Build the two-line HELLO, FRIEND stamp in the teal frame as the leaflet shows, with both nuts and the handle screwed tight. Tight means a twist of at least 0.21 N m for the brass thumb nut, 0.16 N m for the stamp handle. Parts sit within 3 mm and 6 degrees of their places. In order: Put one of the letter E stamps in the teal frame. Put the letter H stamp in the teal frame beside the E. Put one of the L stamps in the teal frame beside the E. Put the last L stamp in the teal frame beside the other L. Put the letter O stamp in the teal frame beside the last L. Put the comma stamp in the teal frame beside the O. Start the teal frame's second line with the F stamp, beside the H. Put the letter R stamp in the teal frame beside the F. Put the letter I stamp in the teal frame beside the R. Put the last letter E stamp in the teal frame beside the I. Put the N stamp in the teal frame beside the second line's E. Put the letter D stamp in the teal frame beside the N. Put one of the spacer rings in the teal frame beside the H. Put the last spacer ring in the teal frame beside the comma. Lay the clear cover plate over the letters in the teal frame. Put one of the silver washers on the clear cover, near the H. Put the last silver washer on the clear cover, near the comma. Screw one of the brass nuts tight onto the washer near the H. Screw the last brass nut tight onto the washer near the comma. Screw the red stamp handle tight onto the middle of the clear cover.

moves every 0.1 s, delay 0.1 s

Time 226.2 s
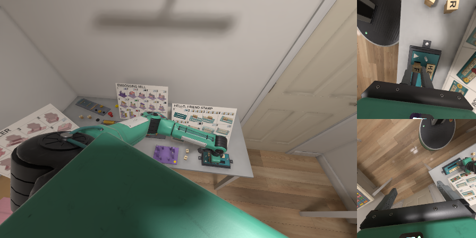C552 R634586256500600499413500549110e653569174 L555694316500600499514501599023e465621337 E529552

L499501499
hold
hold
L498500499
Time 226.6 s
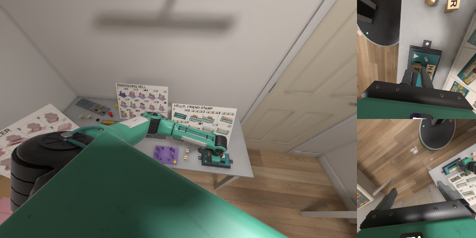C552 R634586256500600499413500549110e653569174 L555695316500600498514502599023e465621337 E529552

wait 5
L499500500
L499501500
L499502500
L499503500
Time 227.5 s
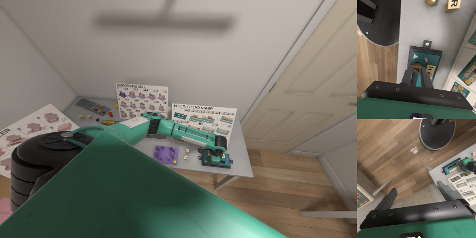C552 R634586256500600499413500549110e653569174 L555696316500600498514502599023e465622337 E529552

L497503500
L496503501
L496503501
L497503500
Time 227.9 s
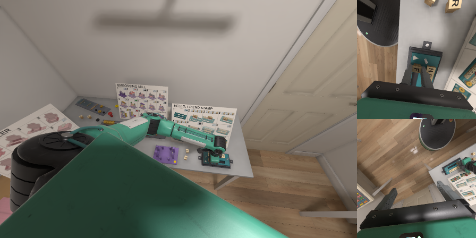C552 R634586256500600499413500549110e653569174 L554697316500600498514502599023e465622337 E529552

L498503500
hold
hold
hold
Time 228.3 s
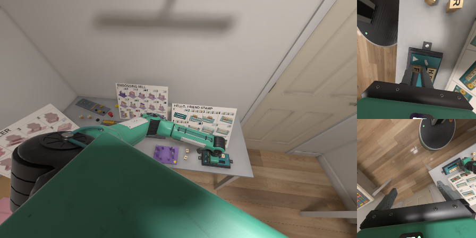C552 R634586256500600499413500549110e653569174 L554698316500600498514502599023e465622336 E529552

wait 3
L499500500500500500514
L499500500500500500505
hold
hold
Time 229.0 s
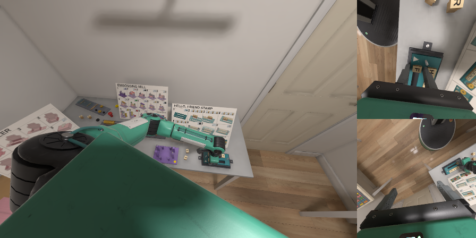C552 R634586256500600499413500549110e653569174 L554698316500600498514502599028e465623336 E529552

hold
hold
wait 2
L499491500
L499482501501500500500e502492507
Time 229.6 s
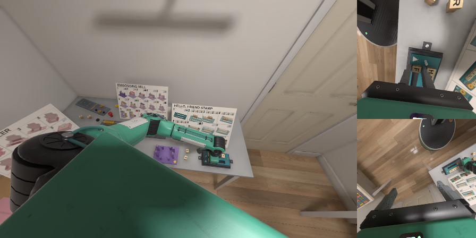C552 R634586256500600499413500549110e653569174 L554698316499600498514502599028e465623336 E529552

L496473502502499500500e498488511
L489469504502498500500
L477476509501496500500
L465486514500494500512
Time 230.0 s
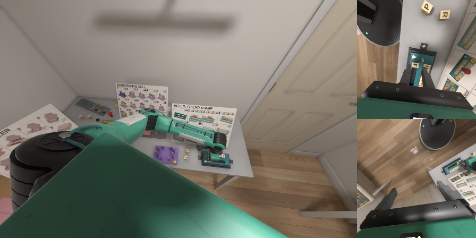C552 R634586256500600499413500549110e652569174 L551687318500600500512500599028e462618340 E529552

L458495517500492500500
L456499518500492500500
L457502519500493500500
L460504520500493500500
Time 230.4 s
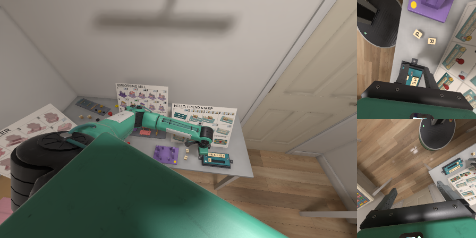C552 R634585256500600499413500549110e653569174 L534685325500600500501500600040e446616343 E529552

L466505517500494500500e468491502
L471505514500495500500
L477504511500496500500
L483503508
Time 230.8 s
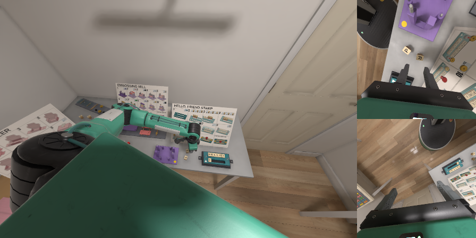C552 R634585256500600499413500549110e653569174 L521687332500600500493500600040e432613344 E529552

L490506504500499500500
L495510501
L498511499
L500509499
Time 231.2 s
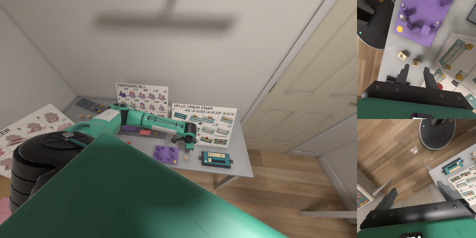C552 R634585256500600499413500549110e653569174 L517691334500600500491500600040e427612343 E529552

L499506500
L498504500
hold
hold
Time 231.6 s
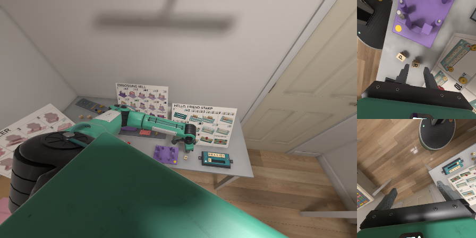C552 R634585256500600499413500549110e653569174 L517693334500600500491500600040e428614342 E529552

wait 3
L499502499500500500494
L500505499
L500508498
L500509498
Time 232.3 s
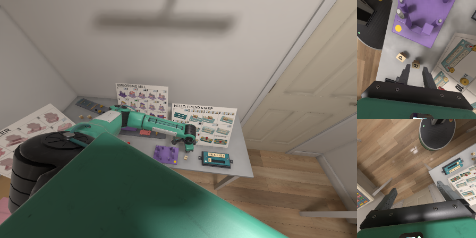C552 R634585256500600499413500549110e653569174 L518695334500600500491500600034e428614342 E529552

L500510499
L500509499
L499507499
L499505500
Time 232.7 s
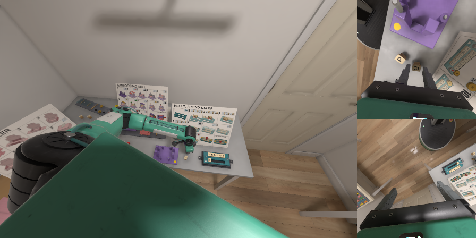C552 R634585256500600499413500549110e653569174 L518699333500600500491500600034e429616341 E529552

hold
hold
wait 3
L499499499
L499499498500500500466
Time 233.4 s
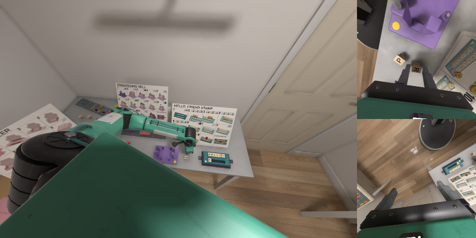C552 R634585256500600499413500549110e653569174 L518700334500600500491500600034e429617341 E529552

hold
L500499499
hold
L499499500
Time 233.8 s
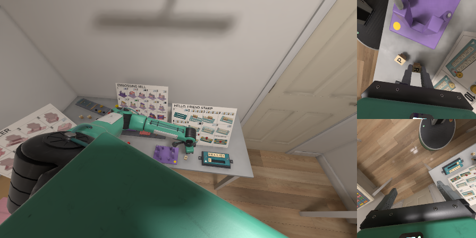C552 R634585256500600499413500549110e653569174 L518700333500600500491500600023e430617341 E529552

hold
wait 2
L499491500
L499482499
L501473499
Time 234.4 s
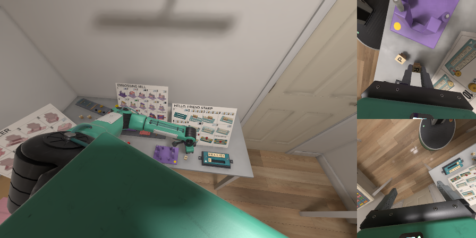C552 R634585256500600499413500549110e653569174 L518698333500600500491500600023e429616341 E529552

L506467497500501500500
L517466491500504500500e516491510
L529471484500506500500e529495509
L537478482500507500500e539501506
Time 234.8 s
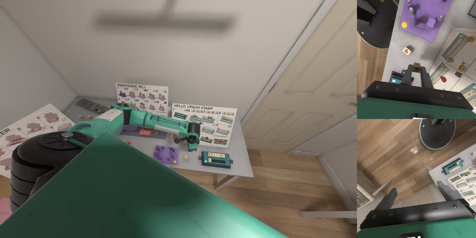C552 R634585256500600499413500549110e653569174 L524685331500600500495500600023e431613344 E529552

L540485482500507500500e543504503
L542490482500507500500
L543492483500507500500
L543495484500506500500
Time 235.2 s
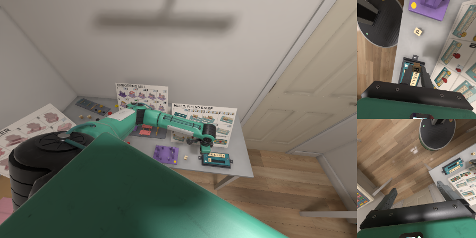C552 R634585256500600499413500549110e653569174 L541679323499600500505500600023e448613345 E529552

L541499485500506499500
L534504486500505499500
L524508489500503499500
L512511493
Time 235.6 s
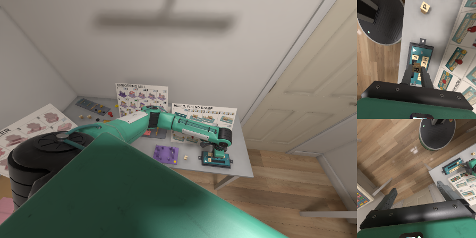C552 R634585256500600499413500549110e652569174 L558680317499600500513500599023e468616341 E529552

L502513497
L498513499
L498512500
L499510499
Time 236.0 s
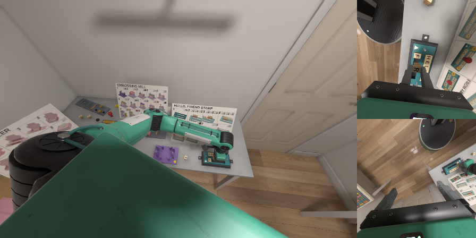C552 R634585256500600499413500549110e653569174 L559685316500600500513500599023e469618339 E529552

L499509499
L499507499501501500500
L498506499
L498504499500500500500
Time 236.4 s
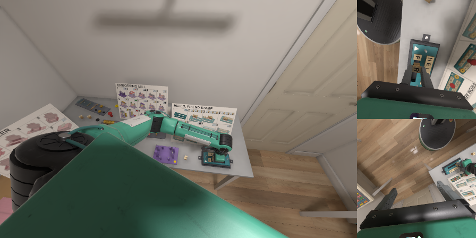C552 R634585256500600499413500549110e653569174 L559689316500600501514499599023e469619338 E529552

L498503499
hold
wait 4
L499500500
L499501500
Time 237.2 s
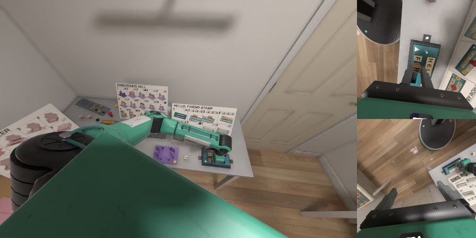C552 R634585256500600499413500549110e653569174 L559690315500600500514500599023e469620337 E529552

L499503499501499499500
L499503499e502499500
L499503499
L499503500
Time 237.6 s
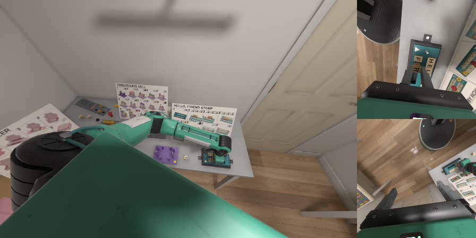C552 R634585256500600499413500549110e653569174 L559692315500600501513499599023e469620337 E529552

hold
L499501500
hold
hold
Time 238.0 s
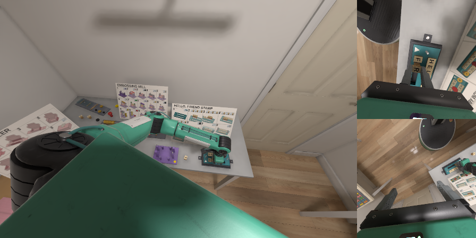C552 R634585256500600499413500549110e653569174 L559693315500600501513499599023e470620337 E529552

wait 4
L499500501
L499501500
L499501500
L499501499
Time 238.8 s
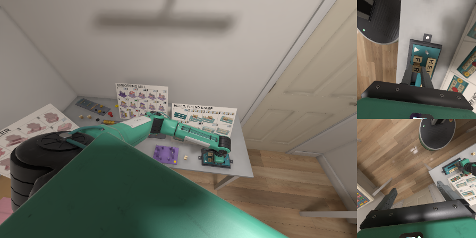C552 R634585256500600499413500549110e653569174 L559694315500600501513499599023e470620337 E529552

L499501499
L499501499
hold
hold
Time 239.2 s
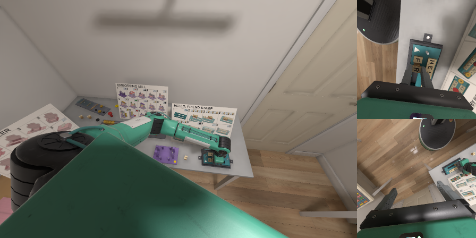C552 R634585256500600499413500549110e653569174 L559694315500600501513499599023e470621337 E529552

hold
hold
hold
L498500500
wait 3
L499500500
L499501500
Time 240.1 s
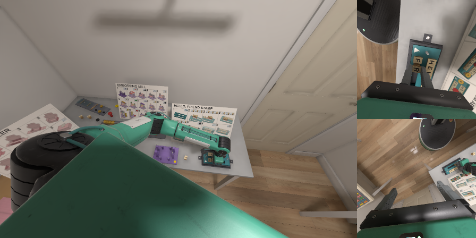C552 R634585256500600499413500549110e653569174 L559695316500600501513499599023e470621337 E529552

L499502500
L499503500
L497504500
L496504500
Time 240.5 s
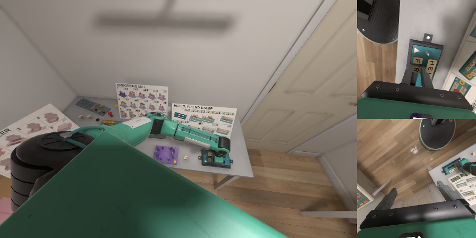C552 R634585256500600499413500549110e653569174 L559696316500600501513499599023e470621336 E529552

L496503500
L498502500
L498502500
hold
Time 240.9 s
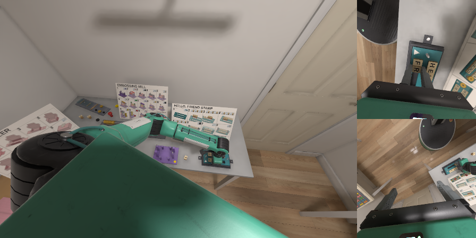C552 R634585256500600499413500549110e653569174 L558697316500600501513499599023e469622336 E529552

hold
hold
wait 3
L499500499500500500515
L499500499500500500505
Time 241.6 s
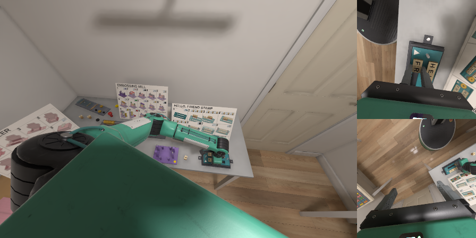C552 R634585256500600499413500549110e653569174 L558698316500600501513499599033e469622336 E529552

L499500499
hold
hold
hold
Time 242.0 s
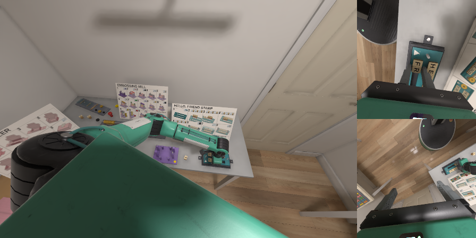C552 R634585256500600499413500549110e653569174 L558698316500600501513499599028e469622336 E529552

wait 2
L499492500
L500483500
L500473501500499500500
L499465501
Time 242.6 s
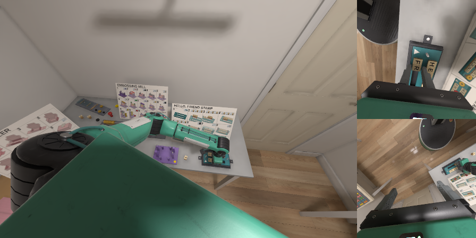C552 R634585256500600499413500549110e653569174 L558695316500600501513499599028e469621337 E529552

L498458502499496501500
L497454503499493500512e500484513
L497454505500491500500
L497453507500490500500
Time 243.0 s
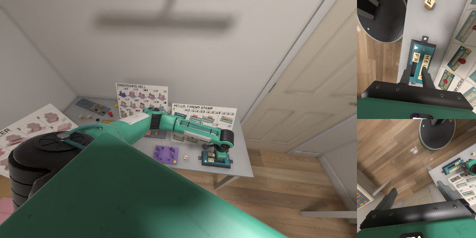C552 R634585256500600499413500549110e653569174 L558678317500600500507500600031e468616341 E529552

L496453507500489500500
L495453508500488500500
L494453508500488501500
L494454507500488501500
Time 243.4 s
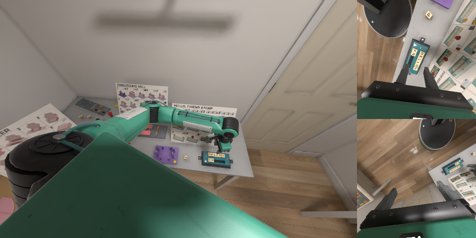C552 R634585256500600499413500549110e653569174 L557656320500600500489500599040e467608347 E529552

L494453507500488500500e501474514
L493453506500488500500e500463519
L494454508500489500500e501456520
L497457509499489500500e502455518
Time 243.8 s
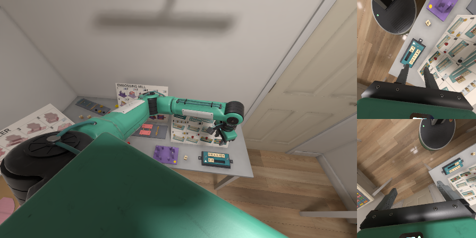C552 R634586256500600499413500549110e652569174 L555639323500600501473499596040e467599351 E529552

L498460508499490500500e502459515
L497467505500492500500e502470509
L497476502500494500500e502476506
L498483502500496500500e501477505
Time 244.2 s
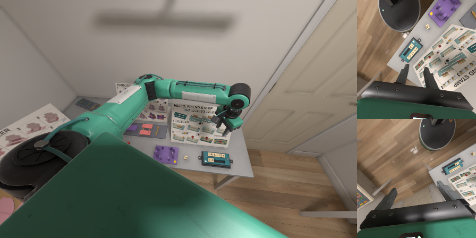C552 R634585256500600499413500549110e653569174 L554622326500600500460500592040e467582358 E529552

L498491502e501485503
hold
hold
hold
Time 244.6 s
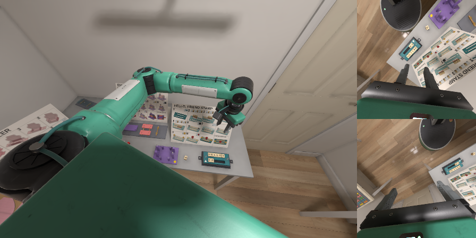C552 R634586256500600499413500549110e653569174 L554618327500600500457500590040e467576359 E529552

L499499499 B500501499
B503506493
B508515482
B514527470
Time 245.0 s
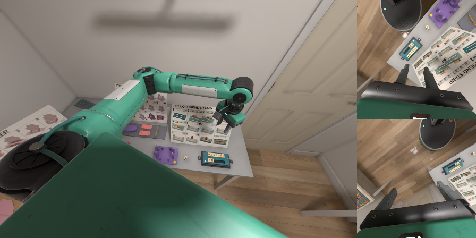C552 R633586257500600500413500549110e653569175 L554618327500600500457500590040e466576359 E529552

B519537458
B524546448
B528552441
B531556436
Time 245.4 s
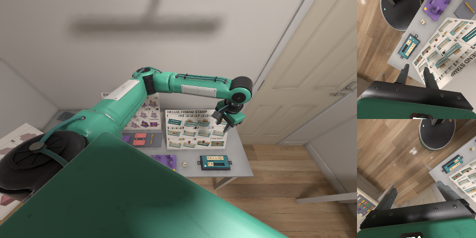C552 R633586257500600499413500549110e656570176 L554618328500600500457500590040e465577357 E529552

B531557434
B531556435
B529553438
B526547445
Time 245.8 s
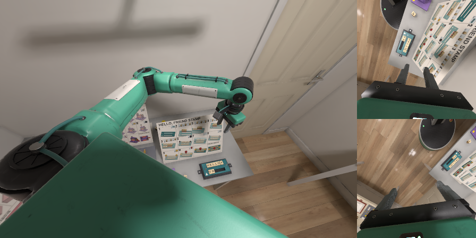C552 R634586256500600499413500549110e656569175 L554618327500600500457500590040e466576356 E529552

B521539454
B516530465
B510520478
B504509490
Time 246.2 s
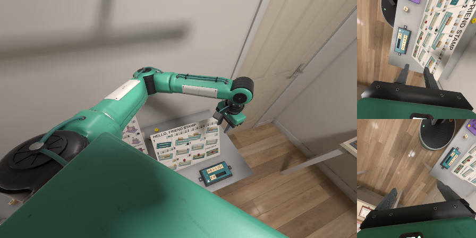C552 R634585256500600499413501549110e654569172 L554618326500600500457500590040e468576357 E529552

hold
hold
hold
hold
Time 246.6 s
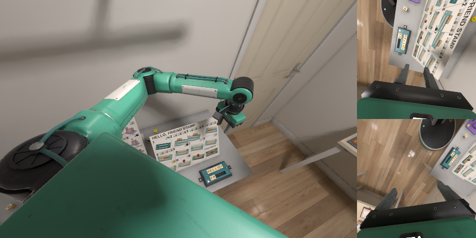C552 R634586256500600500413500549110e652569174 L554618327500600500457500590040e467576360 E529552

hold
hold
hold
hold
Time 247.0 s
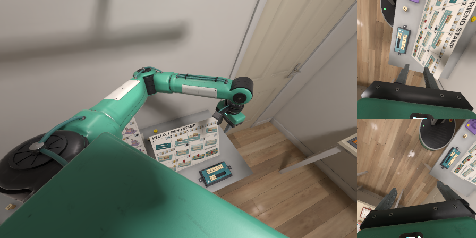C552 R634586256500600499413500549110e653569173 L554618327500600500457500590040e467576359 E529552

L493498504500499500500
R498499500 L486497512500497500500
L478496520500496500500
L472495525500495500500
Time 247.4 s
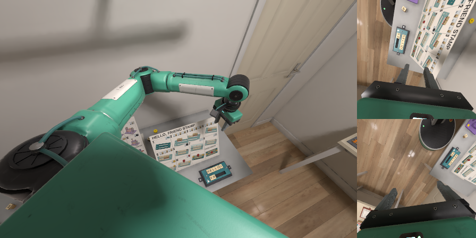C552 R633586256500600499413500549110e652569174 L551617330500600500454500589040e464576360 E529552

L468496529500494500500
L467497531500493500500
L466497531500493500500
L465496531500493500500
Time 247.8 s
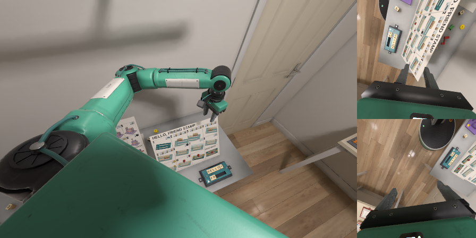C552 R634586256500600499413500549110e653569174 L538616343500600500446500584040e450575361 E529552

L465497532500493500500e463493498
L466500533500493500500
L467505534501494500500
L468511534501494500500
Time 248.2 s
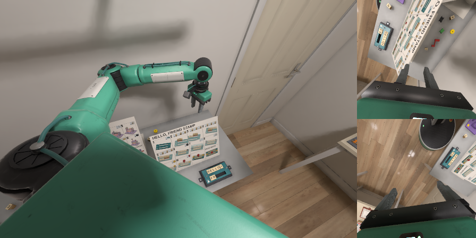C552 R634586256500600499413500549110e653569174 L523616359500600500437500578040e430573360 E529552

L472519533500495500500
L478526530500496500500
L485534523
L490541516500499500500
